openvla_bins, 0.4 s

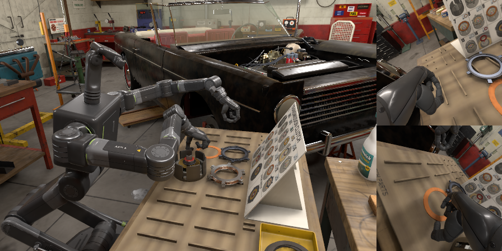R 43 116 1268, 3 92 39, 97 -12 20, 22, tips 16 22 106, 16 75 108, 6 43 74, -10 40 66, -22 39 59. L 215 -11 1389, -3 98 17, -96 -8 26, 0, tips 17 -41 106, 20 -50 107, 7 -44 68, -10 -42 60, -22 -41 54. Base. Camera 642, -3 -92 -40

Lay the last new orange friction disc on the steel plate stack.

128 135 131 128 128 128 47 128 127 128 128 125 128 128 128 128 128 128 128 128 128 128 128 128 128 128 128 128 0 128 128 128 128 128 128 128 128 128 128 128 128 128 128 128 128 128 128
